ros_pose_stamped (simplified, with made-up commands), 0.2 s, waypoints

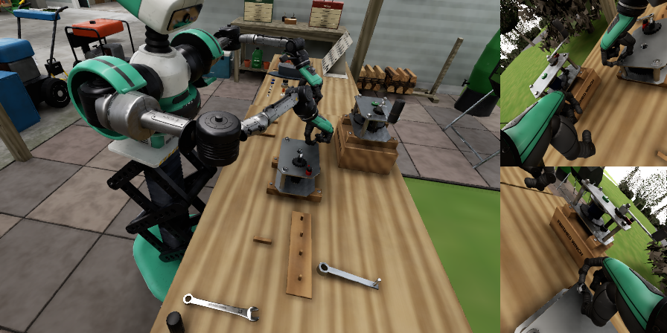R 522 164 962, 0 0 -100, 82 57 0, 1, tips 7 35 107, 28 59 108, 6 44 76, -10 41 68, -21 40 61. L 445 375 1023, 0 0 -100, -94 34 0, 21, tips 17 -22 107, 17 -72 108, 6 -44 74, -10 -40 66, -22 -39 59. Base. Camera 547 -632 1447, -24 74 -62, 94 35 5
right_pose: {position: {x: 0.5223, y: 0.1640, z: 0.9621}, orientation: {x: 0.463, y: 0.886, z: -0.002, w: 0.001}}
right_gripper: {position: 0.0014}
right_thumb: {thumb_x: 0.0075, thumb_y: 0.0351, thumb_z: 0.1070}
right_index: {index_x: 0.0278, index_y: 0.0588, index_z: 0.1081}
right_middle: {middle_x: 0.0063, middle_y: 0.0443, middle_z: 0.0757}
right_ring: {ring_x: -0.0099, ring_y: 0.0413, ring_z: 0.0677}
right_little: {little_x: -0.0214, little_y: 0.0403, little_z: 0.0611}
left_pose: {position: {x: 0.4452, y: 0.3752, z: 1.0233}, orientation: {x: -0.573, y: 0.820, z: -0.001, w: 0.001}}
left_gripper: {position: 0.0211}
left_thumb: {thumb_x: 0.0172, thumb_y: -0.0219, thumb_z: 0.1069}
left_index: {index_x: 0.0167, index_y: -0.0722, index_z: 0.1077}
left_middle: {middle_x: 0.0065, middle_y: -0.0437, middle_z: 0.0738}
left_ring: {ring_x: -0.0101, ring_y: -0.0397, ring_z: 0.0658}
left_little: {little_x: -0.0216, little_y: -0.0394, little_z: 0.0594}
base: {forward: 0.0000, left: 0.0000, turn_left: 0.000}

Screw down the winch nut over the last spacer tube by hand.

right_pose: {position: {x: 0.5218, y: 0.1638, z: 0.9617}, orientation: {x: 0.463, y: 0.886, z: -0.002, w: 0.001}}
right_gripper: {position: 0.0000}
right_thumb: {thumb_x: 0.0140, thumb_y: 0.0371, thumb_z: 0.1050}
right_index: {index_x: 0.0228, index_y: 0.0548, index_z: 0.1051}
right_middle: {middle_x: 0.0063, middle_y: 0.0443, middle_z: 0.0749}
right_ring: {ring_x: -0.0099, ring_y: 0.0413, ring_z: 0.0669}
right_little: {little_x: -0.0213, little_y: 0.0403, little_z: 0.0612}
left_pose: {position: {x: 0.4452, y: 0.3751, z: 1.0232}, orientation: {x: -0.573, y: 0.820, z: -0.001, w: 0.001}}
left_gripper: {position: 0.0207}
left_thumb: {thumb_x: 0.0171, thumb_y: -0.0218, thumb_z: 0.1068}
left_index: {index_x: 0.0163, index_y: -0.0715, index_z: 0.1077}
left_middle: {middle_x: 0.0065, middle_y: -0.0436, middle_z: 0.0737}
left_ring: {ring_x: -0.0101, ring_y: -0.0396, ring_z: 0.0662}
left_little: {little_x: -0.0214, little_y: -0.0394, little_z: 0.0586}
base: {forward: 0.0002, left: -0.0001, turn_left: 0.000}
